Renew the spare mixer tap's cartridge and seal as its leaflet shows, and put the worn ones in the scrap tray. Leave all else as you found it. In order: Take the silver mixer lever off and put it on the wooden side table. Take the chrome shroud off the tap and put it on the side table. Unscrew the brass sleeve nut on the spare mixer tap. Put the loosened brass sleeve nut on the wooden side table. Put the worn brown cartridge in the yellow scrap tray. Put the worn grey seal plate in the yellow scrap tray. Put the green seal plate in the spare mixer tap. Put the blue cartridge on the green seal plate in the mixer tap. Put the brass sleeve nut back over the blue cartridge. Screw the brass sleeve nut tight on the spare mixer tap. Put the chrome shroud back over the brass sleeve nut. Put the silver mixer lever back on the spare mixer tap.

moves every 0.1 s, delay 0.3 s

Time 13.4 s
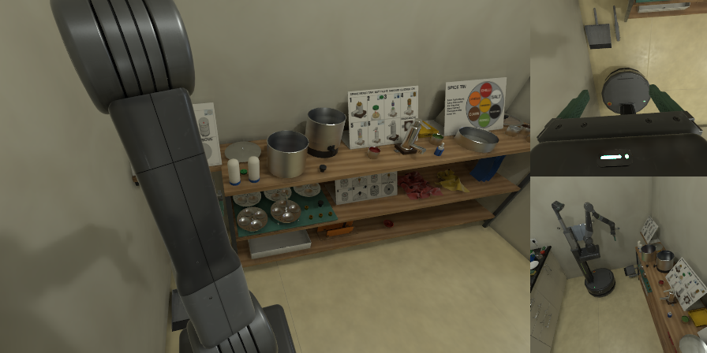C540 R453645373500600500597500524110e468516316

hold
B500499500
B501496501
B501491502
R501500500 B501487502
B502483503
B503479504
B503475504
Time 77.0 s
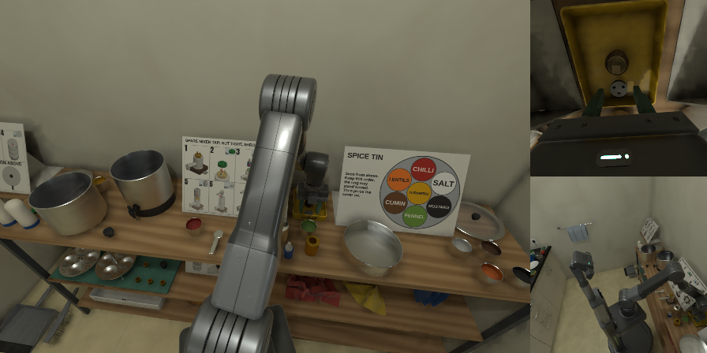C540 R544680412500600500600500490052e512548364

R497456486500479500500
R496462480500480500500
R495474471499481500500
R495488466499484500500
R495500471500489500500
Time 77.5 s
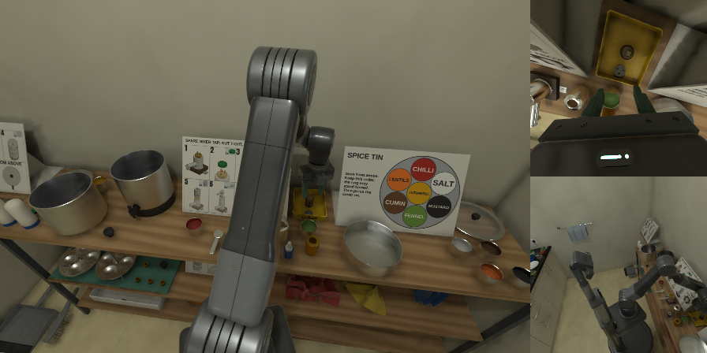C540 R543652407500600501595500532052e506530346

R496507479500494500500
R498506489
hold
R499499499
hold
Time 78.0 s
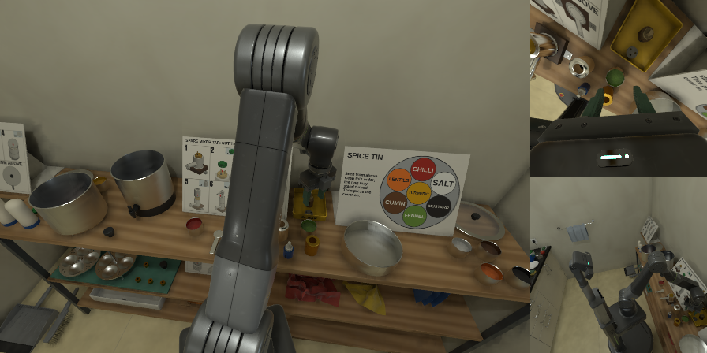C540 R541650393500600500585500552052e505525339

hold
B502505499
B505513497
B508522494
B511531492
B514539491
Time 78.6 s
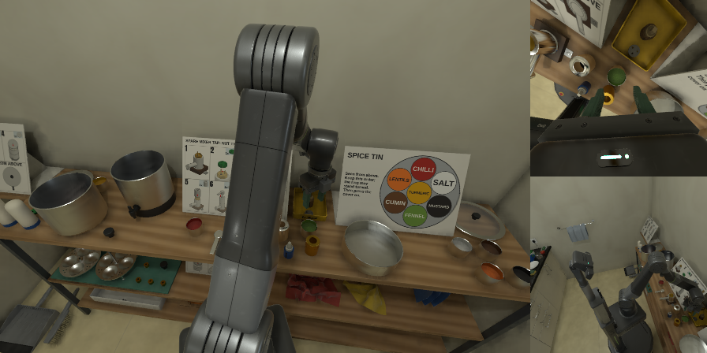C540 R540650393500600500585500552052e504525339

B517546489
B519551487
B521556486
B522560486
B523562485
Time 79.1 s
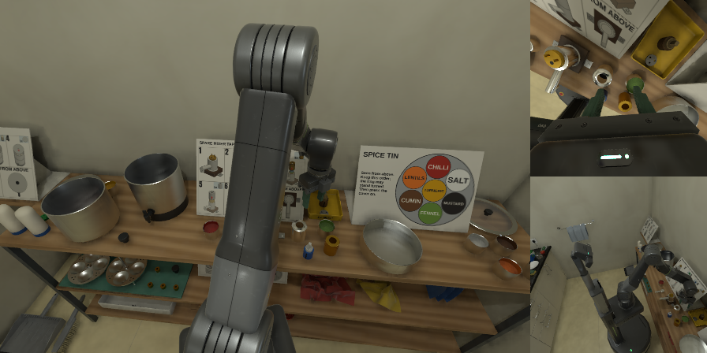C540 R540650393500600500585500552052e507525338

B523562484
B523562484
B522560485
B521556486
B519552487
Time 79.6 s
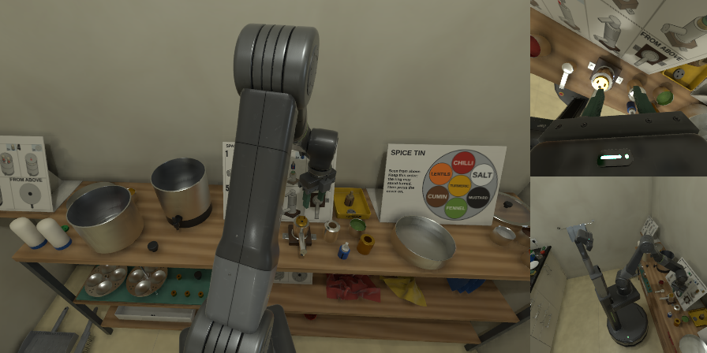C540 R541650393500600500585500552052e505525339

B517546489
B515540491
B512532492
B508523494
B505514496
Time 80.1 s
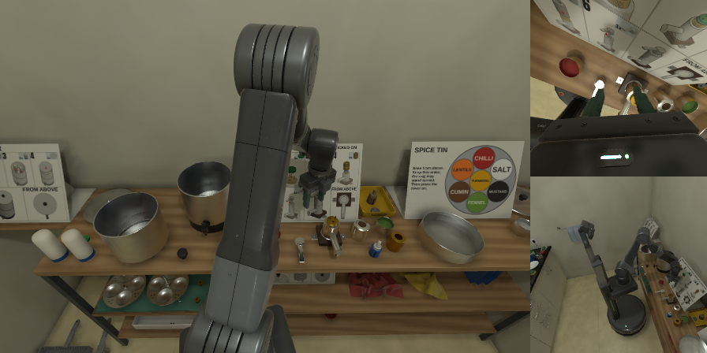C540 R541650393500600500585500552052e506525339

B502506498
hold
hold
R495486499
R486472498
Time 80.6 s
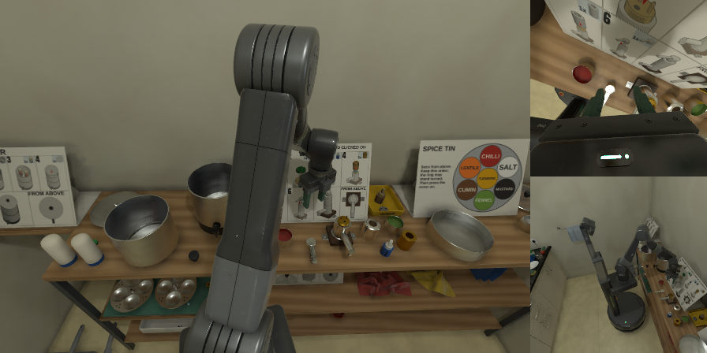C540 R541650393500600500585500552052e505525339

R470469497
R456474495
R445482494499500499500
R440489495
R438494495498500500500
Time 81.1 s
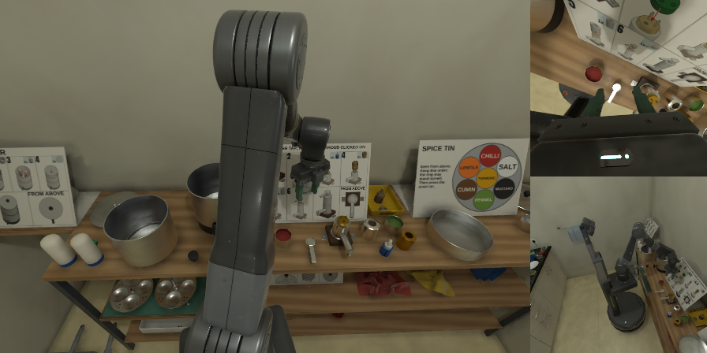C540 R532639393500600500585500552052e500521332

R437497494498500500500
R437499494498500500500
R437500494498500500500
R437500494499500500500
R437500494499500500500
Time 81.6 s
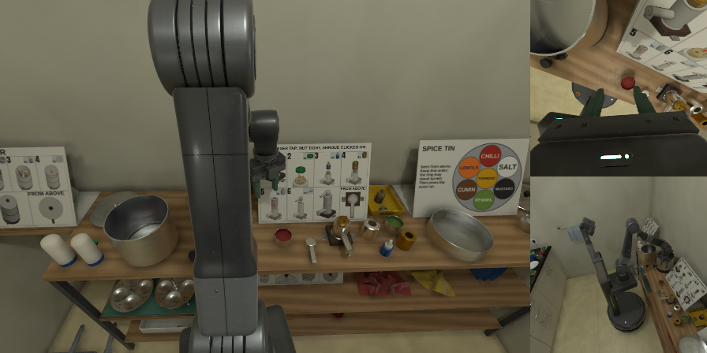C540 R495635389502600497585500552052e484516322

R437499494498500500500
R437500494498500500500
R437500495499500500500
R438500495498500500500
R438499495498500500500
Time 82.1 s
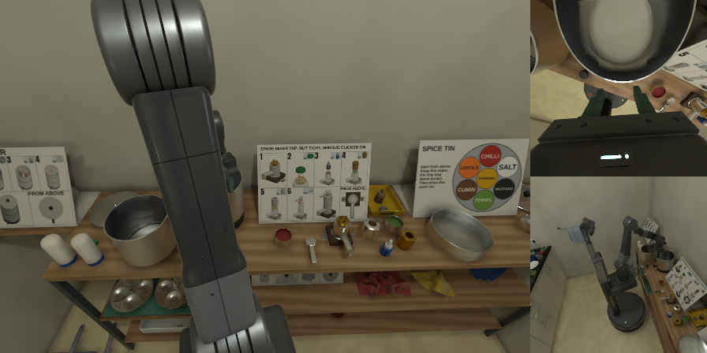C540 R460635386504600494585500552052e471516320

R437500494498500500500
R437500494498500500500
R437500495
R437500495499500500500
R438500495498500499500
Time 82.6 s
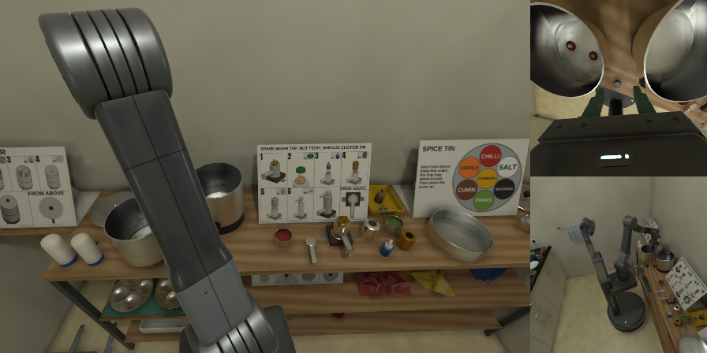C540 R425635383506599491585500552052e456521323

R438500495
R438500495498500500500
R438501494
R439505495499500500500
R442514495498500500500
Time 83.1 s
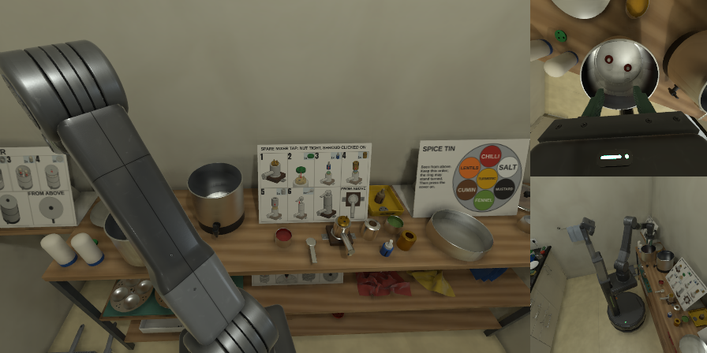C540 R390635381508599488585499552052e437531325

R447525495498500500500
R456538496499500500500
R465548497499500500500
R476555498
R485558498499500501500
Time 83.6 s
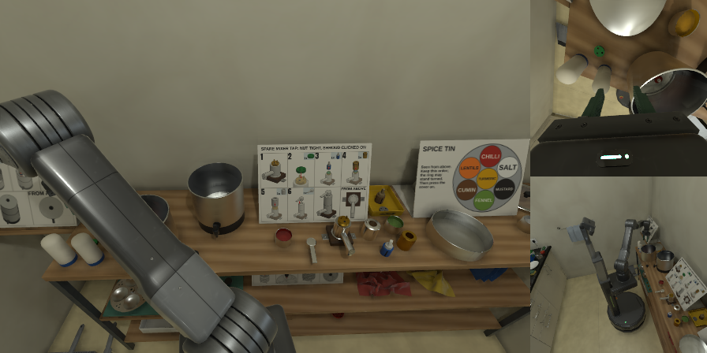C540 R360646378510598485585499552052e416549329

R493554499
R498545500
R501527500
R502512500
hold
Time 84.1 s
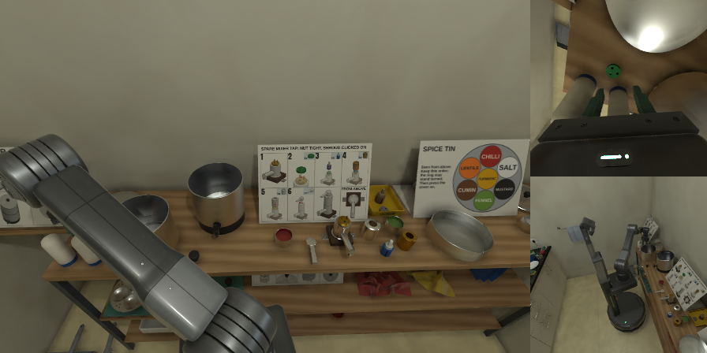C540 R351675377510598483585500552052e404569334

R501501499
hold
hold
hold
hold
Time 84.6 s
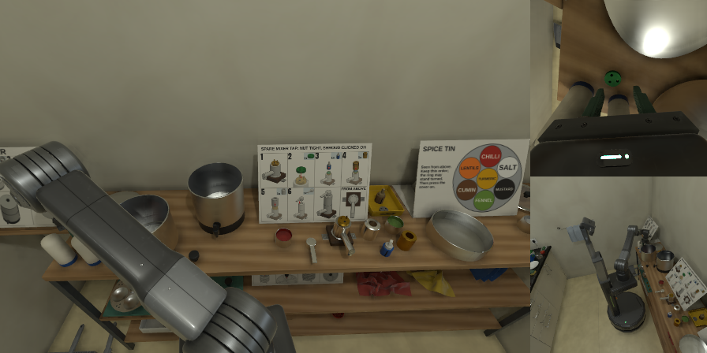C540 R351679377510598484585500552052e404571334

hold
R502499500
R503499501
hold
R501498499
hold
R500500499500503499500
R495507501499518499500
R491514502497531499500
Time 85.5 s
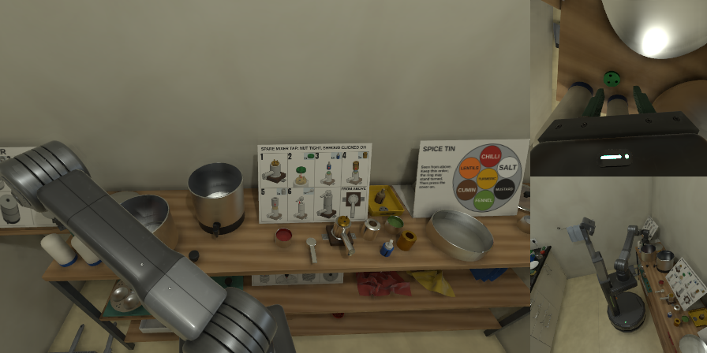C540 R352679377510598484585500552052e404570334

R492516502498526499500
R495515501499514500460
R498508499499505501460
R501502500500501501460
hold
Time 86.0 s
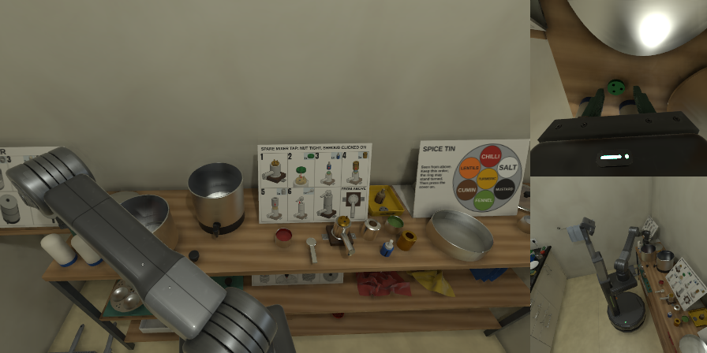C540 R349684378506597478598499521052e402576337

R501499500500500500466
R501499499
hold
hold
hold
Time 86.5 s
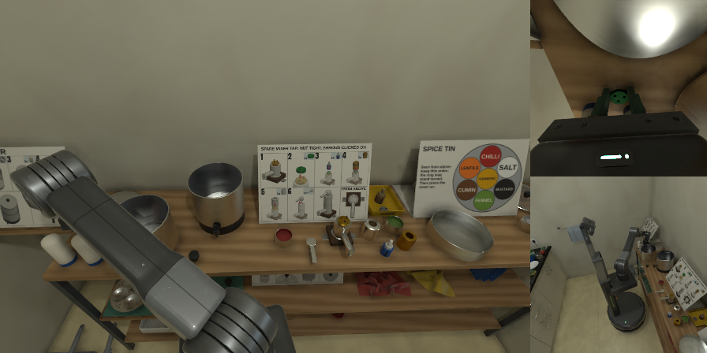C540 R348687378504597477599500516032e402578338

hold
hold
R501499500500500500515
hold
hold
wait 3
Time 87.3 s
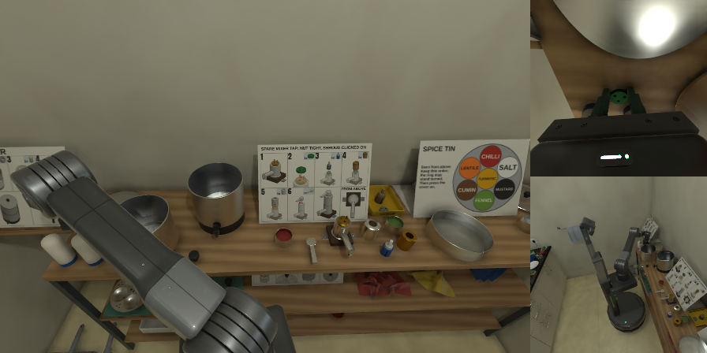C540 R348687378504597477599500516047e402578338

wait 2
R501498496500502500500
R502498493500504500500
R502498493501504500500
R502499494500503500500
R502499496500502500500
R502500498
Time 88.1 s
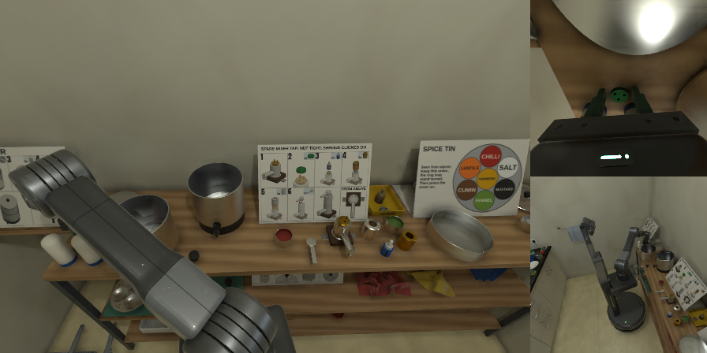C540 R348686377503597477599500513047e402576337

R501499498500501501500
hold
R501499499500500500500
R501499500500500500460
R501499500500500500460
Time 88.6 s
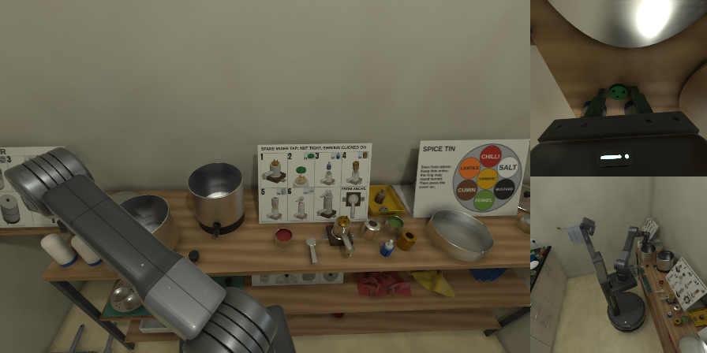C540 R349686375502597477600500510047e403575336

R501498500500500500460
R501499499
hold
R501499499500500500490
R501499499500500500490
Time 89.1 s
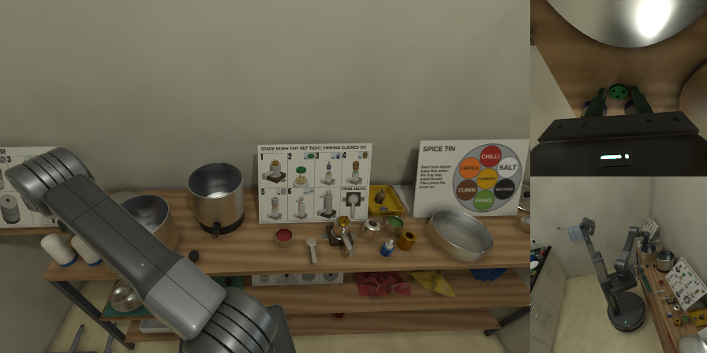C540 R349686375502597477600500509036e403575336

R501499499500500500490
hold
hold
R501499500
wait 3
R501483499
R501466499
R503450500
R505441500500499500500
